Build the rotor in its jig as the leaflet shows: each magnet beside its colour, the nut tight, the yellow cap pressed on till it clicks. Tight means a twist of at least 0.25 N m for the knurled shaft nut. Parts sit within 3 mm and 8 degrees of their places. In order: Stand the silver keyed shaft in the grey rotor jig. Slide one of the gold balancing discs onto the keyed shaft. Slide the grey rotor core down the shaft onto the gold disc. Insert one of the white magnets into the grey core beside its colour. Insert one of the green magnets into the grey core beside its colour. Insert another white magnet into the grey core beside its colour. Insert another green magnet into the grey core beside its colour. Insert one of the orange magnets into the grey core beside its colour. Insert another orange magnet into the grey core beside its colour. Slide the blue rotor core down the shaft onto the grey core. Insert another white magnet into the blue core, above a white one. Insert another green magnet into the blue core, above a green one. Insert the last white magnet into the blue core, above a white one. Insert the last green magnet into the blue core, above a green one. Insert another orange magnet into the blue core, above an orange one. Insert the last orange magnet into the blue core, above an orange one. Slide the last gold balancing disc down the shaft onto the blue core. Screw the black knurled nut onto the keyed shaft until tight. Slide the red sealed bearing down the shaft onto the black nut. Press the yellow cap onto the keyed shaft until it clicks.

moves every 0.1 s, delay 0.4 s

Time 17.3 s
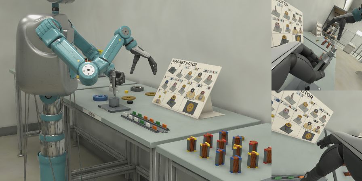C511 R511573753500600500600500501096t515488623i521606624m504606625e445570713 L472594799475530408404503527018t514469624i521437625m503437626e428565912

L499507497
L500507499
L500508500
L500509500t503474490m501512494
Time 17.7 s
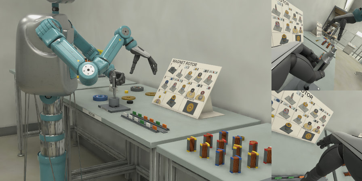C511 R511573753500600500600500501096t515488623i521606624m504606625e445570713 L472595798475529408404502526018t514469624i521437625m503437626e428566911

L500511500
L500512501
L500512501
L500512500
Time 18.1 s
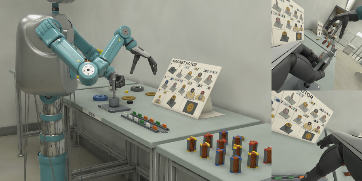C511 R511573753500600500600500501096t515488623i521606624m504606625e445570713 L472598798475528407403501526018t514469624i521437625m503437626e428567910

L500510500
L500509500
L500507500
L500507500
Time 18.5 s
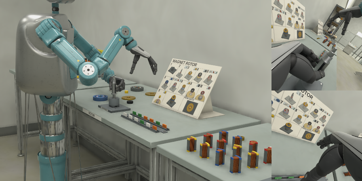C511 R511573753500600500600500501096t515488623i521606624m504606625e445570713 L472603798475528407403501526018t514470624i521437625m503437625e430567909

hold
L500501501
hold
hold
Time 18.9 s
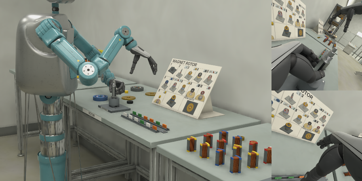C511 R511573753500600500600500501096t515488623i521606624m504606625e445570713 L472608798475528407403501526018t514470624i521437625m504437625e431567907

hold
L500501500t501486496i500509497m501506498
Lt499500500i500501500m500501500
Lt500501500i500499500m500499500
L500500500t500501500i500498500m500498500
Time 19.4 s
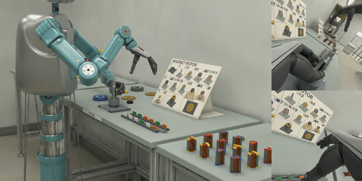C511 R511573753500600500600500501096t515488623i521606624m504606625e445570713 L472608798475528407403501526018t514470624i521437625m504437625e431567907

Lt501501500i500498500m500498500
L500500500t501502500i500497500m500497500
L500499501t501508500i500492500m500492500
L501498504t501513500i500487500m500487500
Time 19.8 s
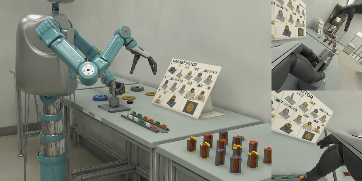C511 R511573753500600500600500501096t515488623i521606624m504606625e445570713 L472608798475528407403501526022t514472624i521436625m504436625e431567907

L502497508t501516500i500483500m500484500
L503496511t500517500i500482500m500482500
L504493514t500518500i500482500m500482500
L504493517501500500500
L505496519505502499500t500508500
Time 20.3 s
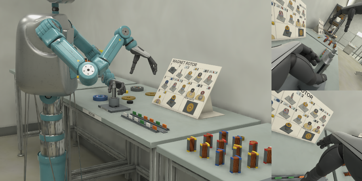C511 R510573753500600500600500501096t515488623i521606624m504606625e445570713 L472608799475528407403501526042t515482625i521425625m504425626e431567907

L507501521510505497500
L510506528516509495500
L512510536522511492500
L513512542526512490500
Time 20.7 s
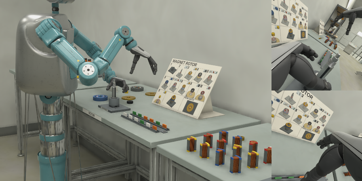C511 R510573753500600500600500501096t515488623i521606624m504606625e445570713 L474606805475530408403501526081t515501625i521405626m504405626e432562911

L514514544529512488500
L515514546530510486500
L515514547530508485500
L514513549531505484500
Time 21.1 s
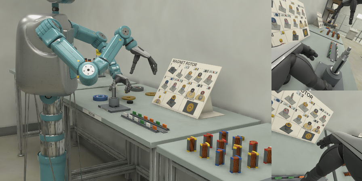C511 R511573753500600500600500501096t515488623i521606624m504606625e445570713 L478609818468554422408501538084t515503625i521404626m504404626e440545914

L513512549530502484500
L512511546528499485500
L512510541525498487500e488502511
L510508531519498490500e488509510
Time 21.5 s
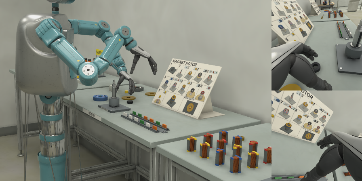C511 R511573753500600500600500501096t515488623i521606624m504606625e445570713 L484616839475586456414501550084t515503625i521404626m504404626e446527914

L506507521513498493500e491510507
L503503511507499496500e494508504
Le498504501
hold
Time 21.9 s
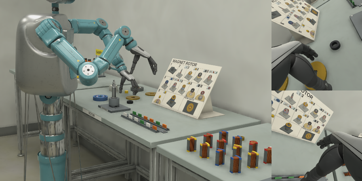C511 R510573753500600500600500501096t515488623i521606624m504606625e445570713 L490621859495600491413500549084t515503625i521404626m504404626e442524918

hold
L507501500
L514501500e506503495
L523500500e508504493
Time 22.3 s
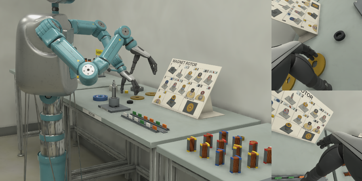C511 R510573753500600500600500501096t515488623i521606624m504606625e445570713 L492623863500600500412500548084t515503625i521404626m504404626e439527920

L527499500e511504490
L525500500e512503489
L518502500e508504492
L510501500e504503496
